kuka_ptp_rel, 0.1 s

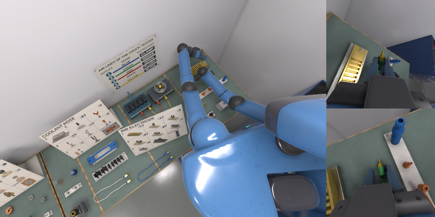R joints -30 42 47 -34 -96 99, 628 -42 23, 18 -54 -82, -94 -33 1, 32. L joints 0 56 36 52 -88 -40, 737 39 165, 7 -78 -62, -66 -50 56, 16. Torso joints 651. Base. Camera 7 364 1157, 33 2 -94, -8 -100 -5

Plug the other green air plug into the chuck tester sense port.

R: PTP_REL {A1 0.04, A2 0.24, A3 -0.71, A4 0.02, A5 0.40, A6 0.23}
L: PTP_REL {A1 0.01, A2 0.05, A3 -0.12, A4 0.01, A5 0.03, A6 -0.06}
L: GRIP(0.2)
